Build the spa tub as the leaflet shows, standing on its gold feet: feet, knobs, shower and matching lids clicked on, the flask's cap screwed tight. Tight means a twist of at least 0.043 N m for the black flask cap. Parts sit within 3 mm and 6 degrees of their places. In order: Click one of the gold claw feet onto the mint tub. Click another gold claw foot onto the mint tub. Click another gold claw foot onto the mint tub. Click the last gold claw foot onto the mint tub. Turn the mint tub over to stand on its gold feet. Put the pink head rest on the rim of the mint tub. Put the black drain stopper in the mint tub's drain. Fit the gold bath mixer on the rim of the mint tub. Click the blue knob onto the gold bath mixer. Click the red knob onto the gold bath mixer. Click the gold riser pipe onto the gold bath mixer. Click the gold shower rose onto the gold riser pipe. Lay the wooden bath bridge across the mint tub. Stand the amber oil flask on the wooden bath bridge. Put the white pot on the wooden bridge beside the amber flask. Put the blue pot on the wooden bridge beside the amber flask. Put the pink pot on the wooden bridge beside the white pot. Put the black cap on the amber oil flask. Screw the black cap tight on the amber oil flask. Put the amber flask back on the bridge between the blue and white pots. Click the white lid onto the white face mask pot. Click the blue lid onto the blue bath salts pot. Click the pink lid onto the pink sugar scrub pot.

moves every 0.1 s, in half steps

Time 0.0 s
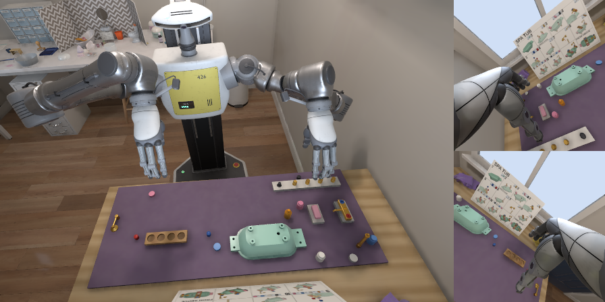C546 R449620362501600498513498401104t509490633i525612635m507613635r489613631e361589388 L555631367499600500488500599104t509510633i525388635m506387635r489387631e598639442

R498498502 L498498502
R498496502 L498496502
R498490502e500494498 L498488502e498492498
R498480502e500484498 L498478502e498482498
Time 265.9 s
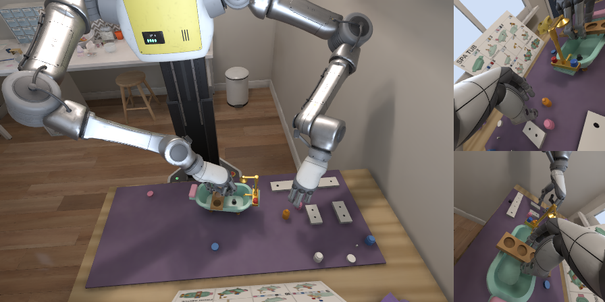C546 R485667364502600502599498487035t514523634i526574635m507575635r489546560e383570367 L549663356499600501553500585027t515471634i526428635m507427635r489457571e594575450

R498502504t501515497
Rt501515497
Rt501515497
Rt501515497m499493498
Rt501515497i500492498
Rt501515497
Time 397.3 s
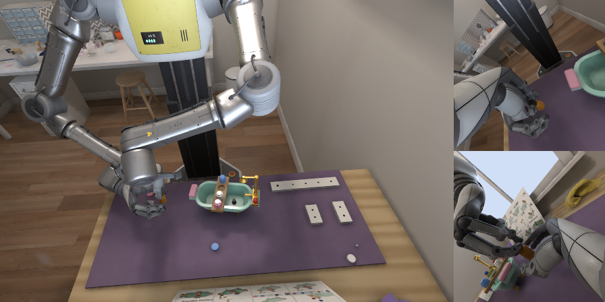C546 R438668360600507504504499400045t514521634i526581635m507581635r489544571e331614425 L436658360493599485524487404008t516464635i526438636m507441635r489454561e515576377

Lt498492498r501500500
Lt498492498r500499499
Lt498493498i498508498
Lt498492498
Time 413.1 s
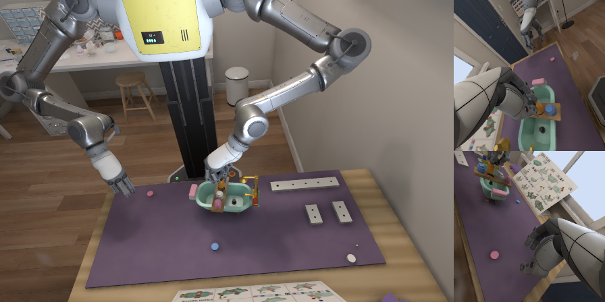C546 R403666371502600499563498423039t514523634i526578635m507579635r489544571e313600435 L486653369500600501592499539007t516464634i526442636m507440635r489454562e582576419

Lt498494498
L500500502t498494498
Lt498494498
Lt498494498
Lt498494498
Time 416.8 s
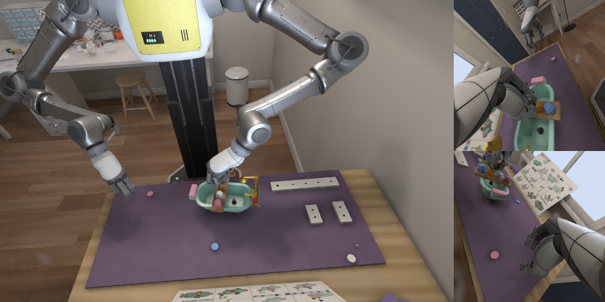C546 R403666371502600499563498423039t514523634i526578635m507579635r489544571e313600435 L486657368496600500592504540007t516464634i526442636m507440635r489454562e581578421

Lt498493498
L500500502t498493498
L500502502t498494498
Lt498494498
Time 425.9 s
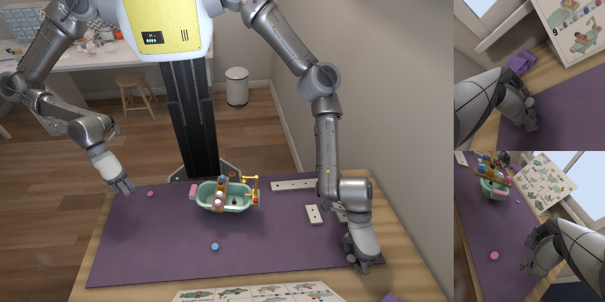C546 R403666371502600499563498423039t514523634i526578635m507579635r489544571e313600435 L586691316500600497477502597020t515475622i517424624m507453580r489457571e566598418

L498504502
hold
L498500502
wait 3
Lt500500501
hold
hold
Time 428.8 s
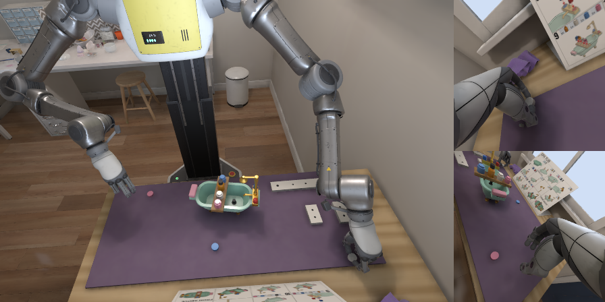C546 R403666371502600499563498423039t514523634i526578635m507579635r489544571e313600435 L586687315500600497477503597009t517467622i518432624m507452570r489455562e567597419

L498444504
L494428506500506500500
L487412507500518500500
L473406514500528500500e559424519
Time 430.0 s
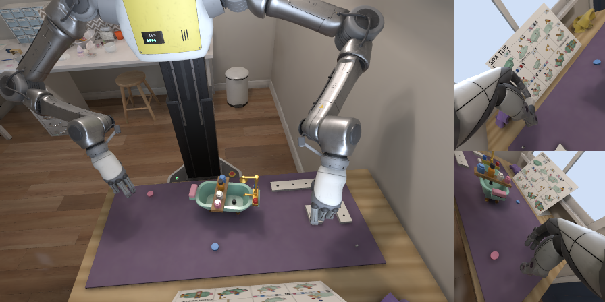C546 R403666371502600499563498423039t514523634i526578635m507579635r489544571e313600435 L549646332500600497534503594009t517467622i518432624m507452570r489455562e592566433

L400468544502532502500
L400474544502532502500
L400478546502532502500
L398480546502532502500
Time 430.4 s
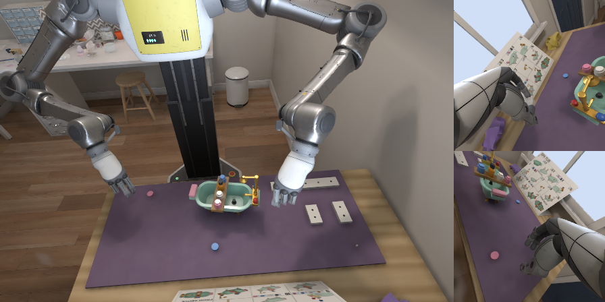C546 R403666371502600499563498423039t514523634i526578635m507579635r489544571e313600435 L531641340499600497552503585009t517467622i518432624m507452570r489455562e592563432

L396484546502532502500t500495498r500499499
L396490548502532500500
L396494548502532500500e481506462
L396498546502534502500
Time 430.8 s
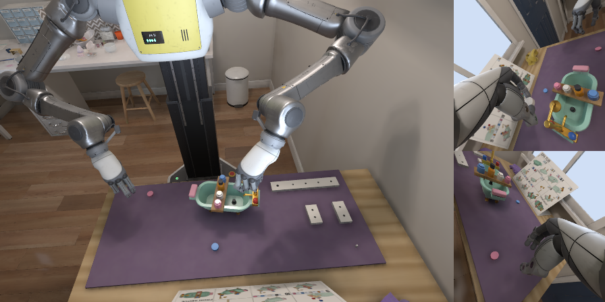C546 R403666371502600499563498423039t514523634i526578635m507579635r489544571e313600435 L506638351498600498573502569009t517467622i518432624m507452570r489454561e589565427

L398502544502536502500
L406512541502536500500
L419524538500538500500
L441540529500532502500
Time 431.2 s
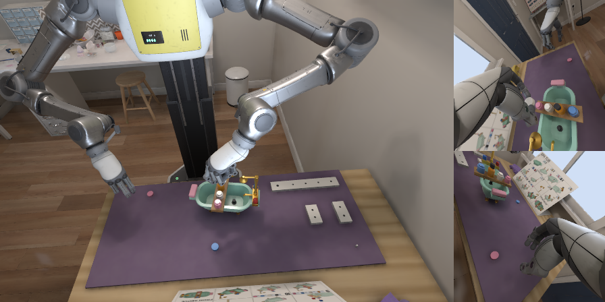C546 R403666371502600499563498423039t514523634i526578635m507579635r489544571e313600435 L487643359498600499589502546009t517467622i518432624m507452570r489454561e583569417

L469558516502522502500
L491562507502512502500
L500554504
L502540504
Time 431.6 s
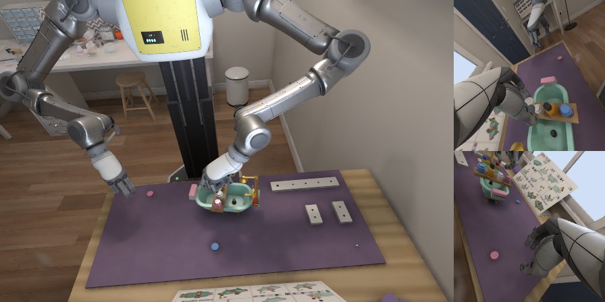C546 R403666371502600499563498423039t514523634i526578635m507579635r489544571e313600435 L484655360497600501592502539009t517467622i518432624m507452570r489454561e579575414

L502528504
L500516502
L500508502
L500502502
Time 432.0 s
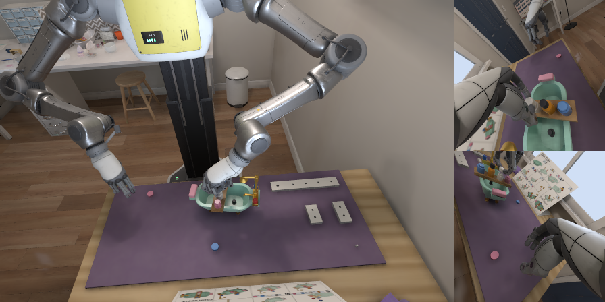C546 R403666371502600499563498422039t514523634i526578635m507579635r489544571e313600435 L485658360497600500592503540009t517467622i518432624m507452570r489454561e578578415

hold
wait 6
L502500502
hold
hold
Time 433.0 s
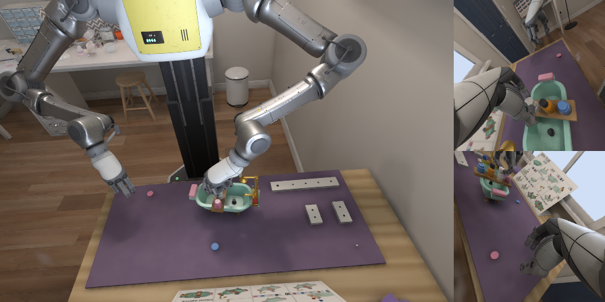C546 R403666371502600499563498423039t514523634i526578635m507579635r489544571e313600435 L485659360497600500592503540009t517467622i518432624m507452570r489454561e578578415

hold
L502502502498500500500
L502506504496500500500
L502506504
Lt500495499
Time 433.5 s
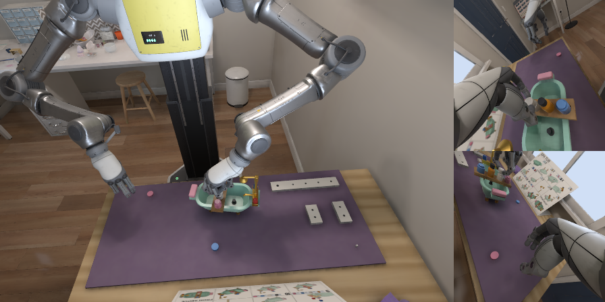C546 R403666371502600499563498423039t514523634i526578635m507579635r489544571e313600435 L485660360497600499592503540009t517467622i518432624m507452570r489454561e578579416

hold
L500500502
hold
hold
hold
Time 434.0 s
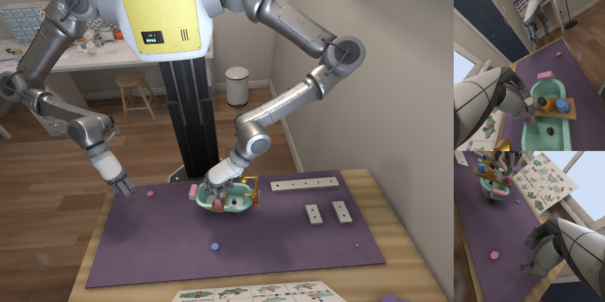C546 R403666371502600499563498423039t514523634i526578635m507579635r489544571e313600435 L485660360497600499592503540009t517467622i518432624m507452570r489454561e578579416

L500500504500500502500
L498502504t500495499
L498502502t500495499
L498502500t500495499
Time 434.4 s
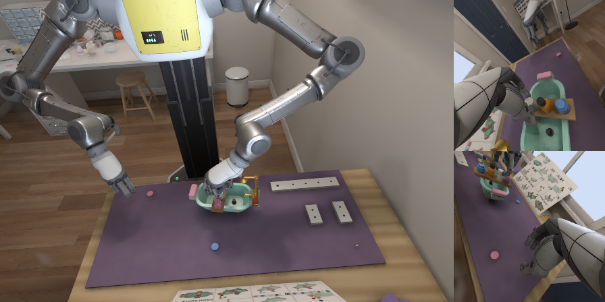C546 R403666371502600499563498423039t514523634i526578635m507579635r489544571e313600435 L485661360496600499592504540009t517467622i518432624m507452570r489454561e578580417

Lt500495499
Lt500495499i501504499
L500498504t500495499
L500500504t500495498
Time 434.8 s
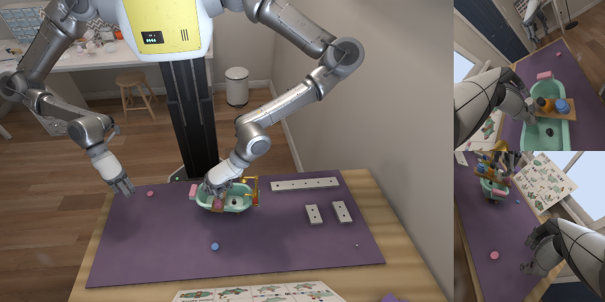C546 R403666371502600499563498423039t514523634i526578635m507579635r489544571e313600435 L485661360496600499592504540009t517467622i519431624m507452570r489454561e577580416

Lt499495498i500505498
Lt499495498
Lt499496499
L500500502t500496499
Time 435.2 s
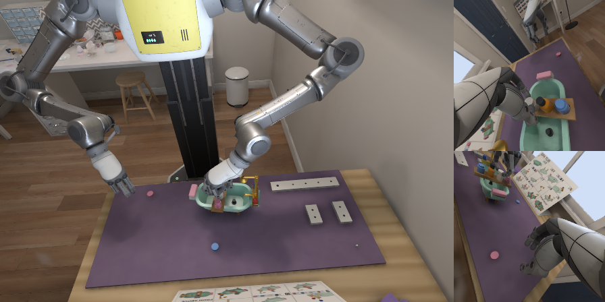C546 R403666371502600499563498423039t514523634i526578635m507579635r489544571e313600435 L485661360496600499592504540009t517467622i518432624m507452570r489454561e577580417

Lt500496499
Lt500495499
Lt500495499
Lt499495499
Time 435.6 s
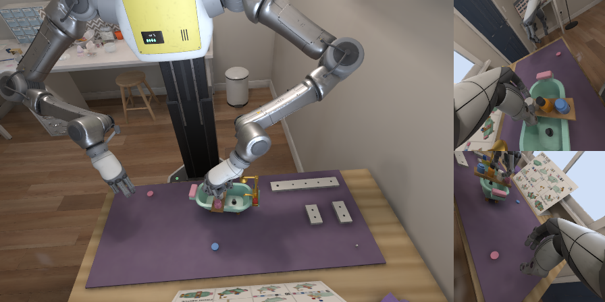C546 R403666371502600499563498423039t514523634i526578635m507579635r489544571e313600435 L485661360496600499592504540009t517467622i518432624m507452570r489454561e577580417

Lt499495498
L500502502t499495498
L500506502t499495498
L500508502t499496499
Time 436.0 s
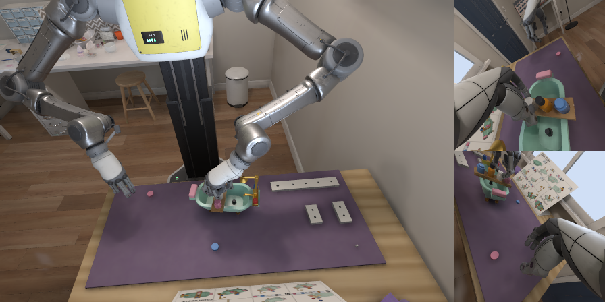C546 R403666371502600499563498423039t514523634i526578635m507579635r489544571e313600435 L485662360496600499592504540009t517467621i518432624m507452570r489454561e577581417

L500506502t499496499
L500504502t499495499
L500504502t499495499
Lt499495499
Lt499495499
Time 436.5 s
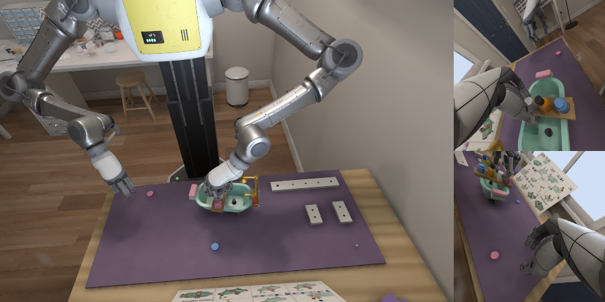C546 R403666371502600499563498423039t514523634i526578635m507579635r489544571e313600435 L484663360496600499592504540009t517467621i518432623m507452570r489454561e577581417

Lt499495499
Lt499495499
Lt499495499
Lt499495499
Lt499495499
Lt499495499
Lt499495499
L500498502t499495499
L502494502t499495499
L502494502t499495499
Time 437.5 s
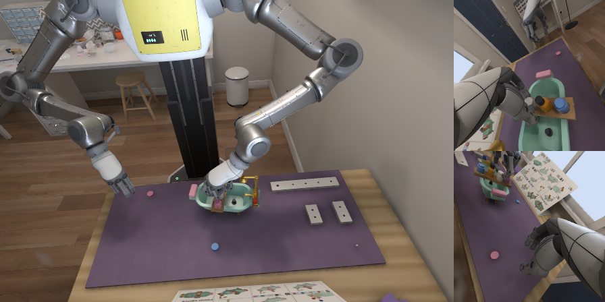C546 R403666371502600499563498423039t514523634i526578635m507579635r489544571e313600435 L485662360496600499592504540009t517467622i518432624m507452570r489454561e577581417

Lt499495499
L500496502t499495499
Lt499495499
Lt499495499
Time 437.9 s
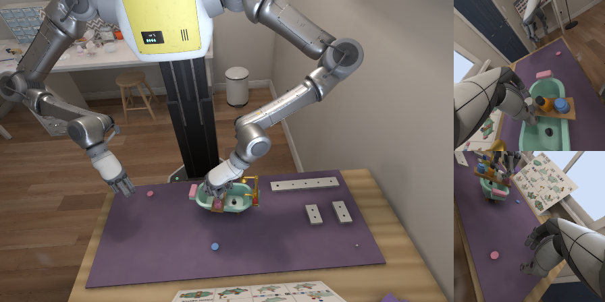C546 R403666371502600499563498423039t514523634i526578635m507579635r489544571e313600435 L485662360496600499592504540009t517467622i518432624m507452570r489454561e577581417

Lt499495499
Lt499495499
Lt499495499
Lt499495498
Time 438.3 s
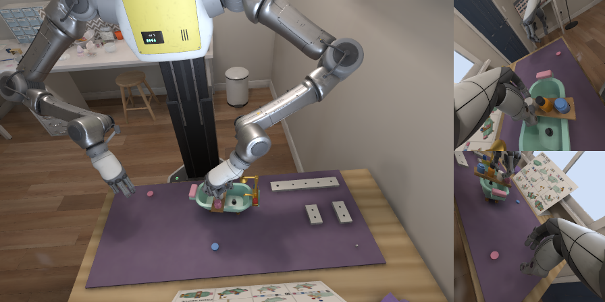C546 R403666371502600499563498423039t514523634i526578635m507579635r489544571e313600435 L485662360496600499592504540009t517467622i518432624m507452570r489454561e577581417

Lt499495498
Lt499496499i501504499
L500502504t499499500i500501500
L500504504t500500501i500499500
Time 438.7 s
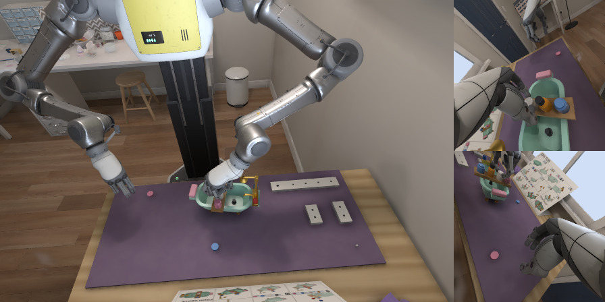C546 R403666371502600499563498423039t514523634i526578635m507579635r489544571e313600435 L485663360496600499592504540010t517467622i518431624m507452570r489454561e577581417

L500504502t500501500
Lt500501500
L500500502t500502500i500499500
L500496502t499503500i499497500
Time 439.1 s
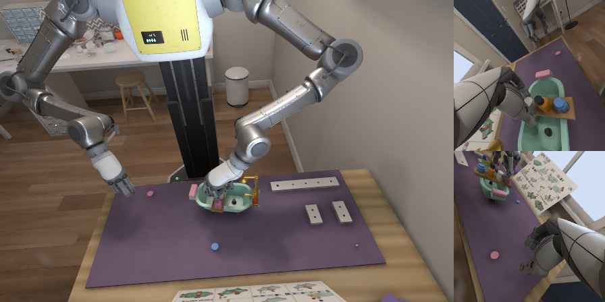C546 R403666371502600499563498423039t514523634i526578635m507579635r489544571e313600435 L485663360496600499592504540012t516469622i518430624m507452570r489454561e577581417

L500486502t499507500i499493500m500501503r500501503
L500474502m500501506r500501506
L500458500500504500500m500500507r500502507
L499450490500510500500t500501500m500500506r500501506
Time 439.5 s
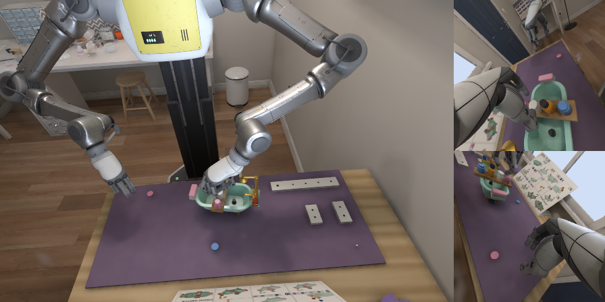C546 R403666371502600499563498423039t514523634i526578635m507579635r489544571e313600435 L485656360496600499593504538021t515475622i517423624m507453576r489456568e578578416

L495464459500520500500m500500505
L490486425500530500500r500500502
L488514403502532498500
L488536399500530498500r500500501
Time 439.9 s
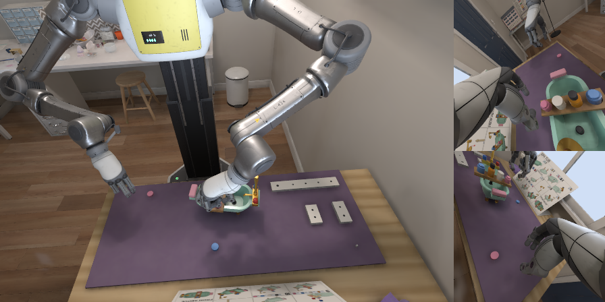C546 R403666370502600499563498422039t514523634i526578635m507579635r489544571e313600435 L483657343497600500598503518021t515475622i517423624m507453580r489456571e569564399

L485556409500530498500
L488570425500530498500
L490576447500526500500
L493578465500524500500
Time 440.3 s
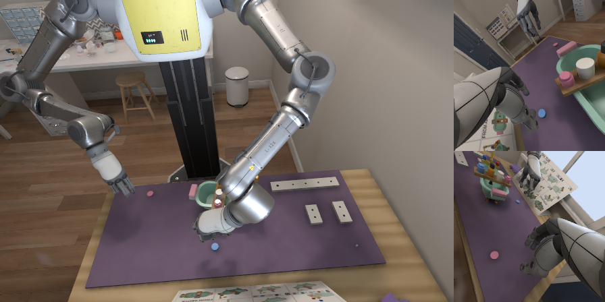C546 R403666371502600499563498423039t514523634i526578635m507579635r489544571e313600435 L480672328496600501600504497021t515475622i517423624m507453580r489456571e549577389

L497568484498518498500
L500554496498512498500
L504534500498506498500
L504522502
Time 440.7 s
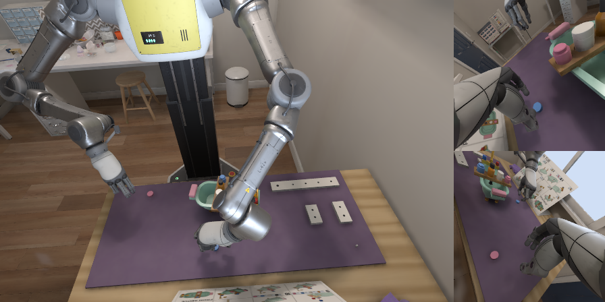C546 R403666371502600499563498423039t514523634i526578635m507579635r489544571e313600435 L480682326497600501599504489021t515475622i517423624m507453580r489456571e536587388

L502510502
L502504502
L502500502
hold
hold
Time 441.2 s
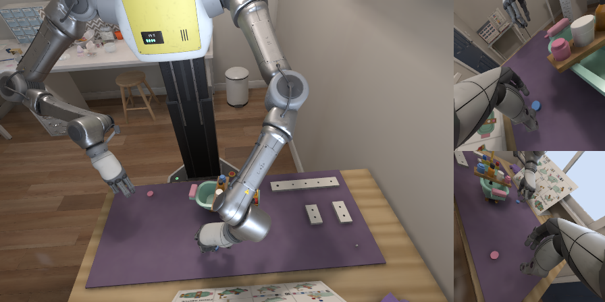C546 R403666371502600499563498423039t514523634i526578635m507579635r489544571e313600435 L480684326497600501599503489021t515475622i517423624m507453580r489456571e535588388

hold
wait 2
L502496504
hold
hold
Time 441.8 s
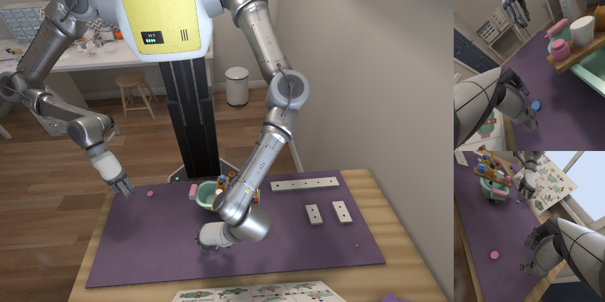C546 R403666371502600499563498423039t514523634i526578635m507579635r489544571e313600435 L480684326497600501599503489021t515475622i517423624m507453580r489456571e535588388

hold
L502512504500502500500
L502526504
L500528504
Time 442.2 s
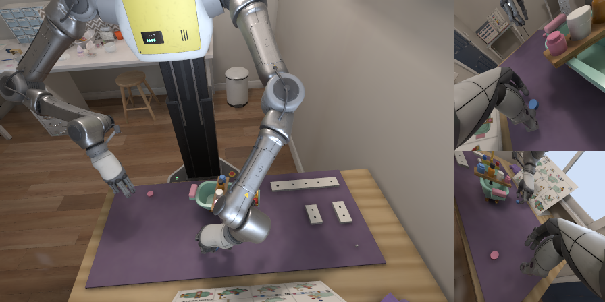C546 R403666371502600499563498422039t514523634i526578635m507579635r489544571e313600435 L480687326497600501599503488021t515475622i517423624m507453580r489456571e532590388

L500522502
L500516504
L502512504
L502506504
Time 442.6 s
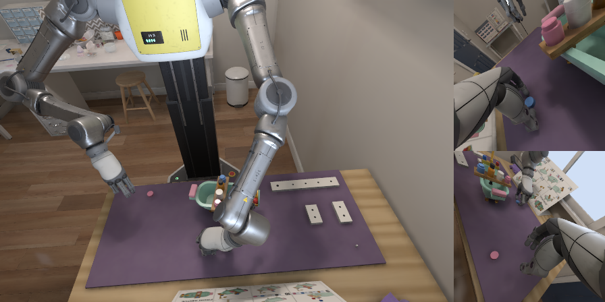C546 R403666371502600499563498423039t514523634i526578635m507579635r489544571e313600435 L480691326497600501599503488021t515475622i517423624m507453580r489456571e528593388

L502502504
hold
L502502502
hold
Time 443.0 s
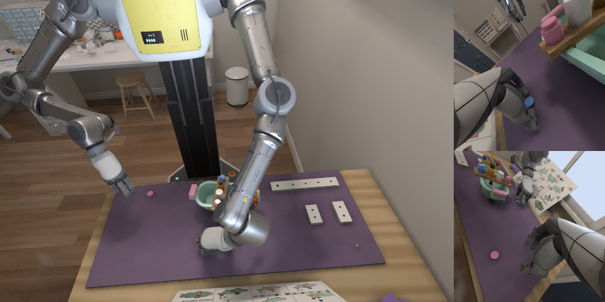C546 R403666371502600499563498423039t514523634i526578635m507579635r489544571e313600435 L480691326497600501599503488021t516475622i517423624m507453580r489456571e527593388

hold
Lt500501501
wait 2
L502502504t500497501i500503500
Lt501496501i501505500
hold
Lt501495500i501505500
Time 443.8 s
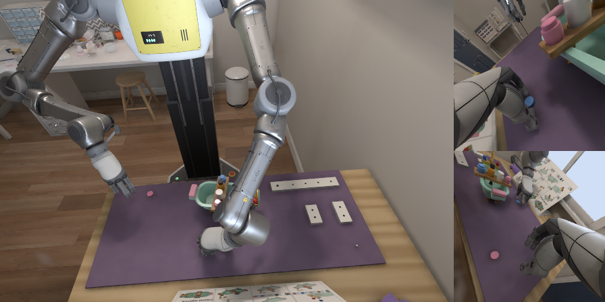C546 R403666371502600499563498423039t514523634i526578635m507579635r489544571e313600435 L480691326497600501599503488017t516473622i518427624m507453580r489456571e527593388

Li501505500
Lt501495500i500505500
Lt501496500i500505500
Lt500496500i500505500
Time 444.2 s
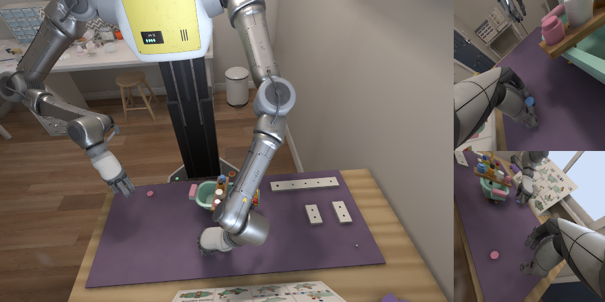C546 R403666371502600499563498422039t514523634i526578635m507579635r489544571e313600435 L480691326497600501599503488011t516469622i518431623m507453580r489456571e527593388

Lt500499500i500501500
Lt500497499i501503498m500500498r500500498
Lt500496499i501504498m500500496r500500497
Lt500496499r500500497
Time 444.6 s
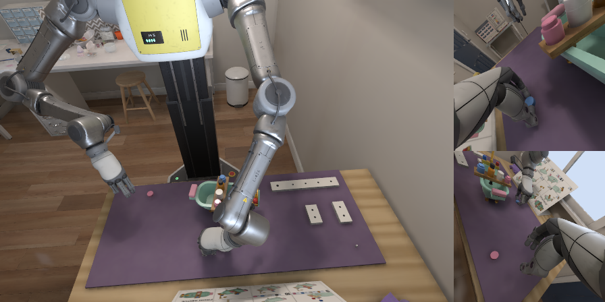C546 R403666371502600499563498422039t514523634i526578635m507579635r489544571e313600435 L480691326497600501599503488010t517468621i519432623m507453578r489456569e527593388

Lt500496500m500500497r500500497
Lt500496500m500500497r500500497
hold
Lt500497500i500505499m500500497r500499497
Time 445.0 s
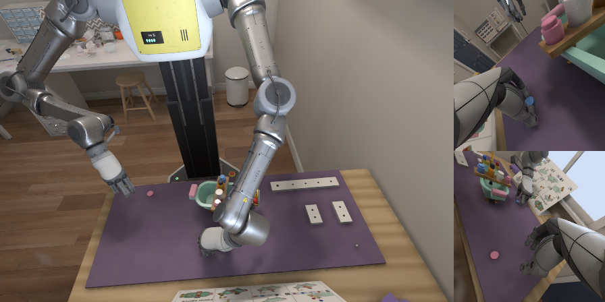C546 R403666371502600499563498423039t514523634i526578635m507579635r489544571e313600435 L480691326497600501599503488009t517468621i518432623m507453574r489456566e527593388

hold
Lm500500497r500499497
hold
hold
Lm500499499r500499499
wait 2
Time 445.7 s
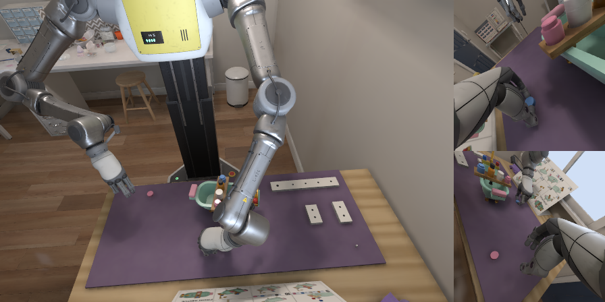C546 R403666371502600499563498423039t514523634i526578635m507579635r489544571e313600435 L480691326497600501599503488010t517468622i518432623m507452570r489454562e527593388

L502494504
L504488504
L504478504e517484493
L502468504498502500500
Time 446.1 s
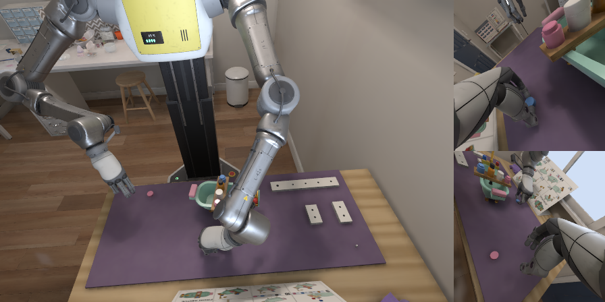C546 R403666371502600499563498423039t514523634i526578635m507579635r489544571e313600435 L480690326497600501599503488010t517468622i518432623m507452570r489454562e530591388

L502454506500508500500
L501442512500514500500
L502428522500518500500
L505420535502522500500e550452496
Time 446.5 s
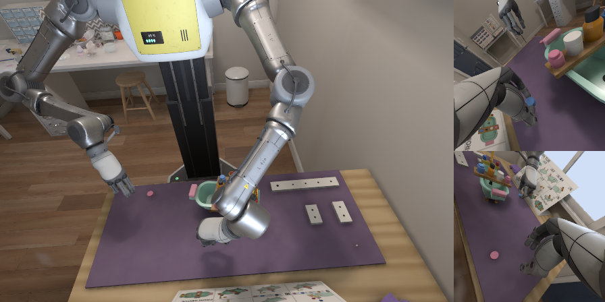C546 R403666371502600499563498423039t514523634i526578635m507579635r489544571e313600435 L480677329498600500598502479010t517468622i518433623m507452570r489454562e540584387

L508420551502524500500e554448500
L509424565502526500500e557450509
L512432575502526500500e555456512
L513440583502526500500e553462516
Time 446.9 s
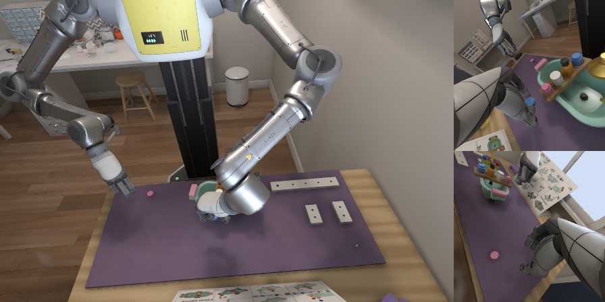C546 R403666371502600499563498423039t514523634i526578635m507579635r489544571e313600435 L482662341499600501592501461010t517468622i518433623m507452570r489454562e553573389

L515448589502526500500t500496499i501503499e549466520
L515458593504528500500e542470521
L514472597504528500500e536478521
L514482597502528500500t500495499i500504499e532488523
